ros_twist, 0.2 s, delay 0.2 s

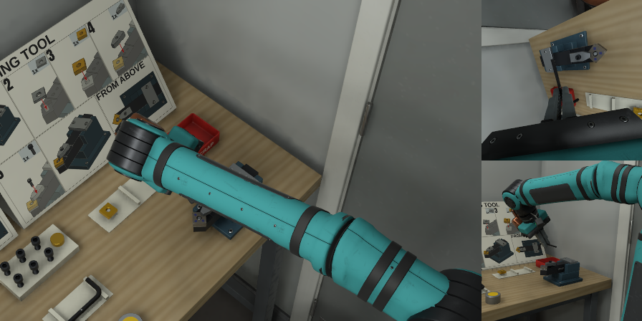R 512 -161 144, -9 -57 -82, 13 81 -58, 4. Camera 47 561 1351, 27 -52 -81, -86 -51 5

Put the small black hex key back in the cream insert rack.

twist: {linear: {x: 0.106, y: 0.005, z: -0.075}, angular: {x: 0.61, y: -0.51, z: -1.50}}
gripper: {position: 0.000}
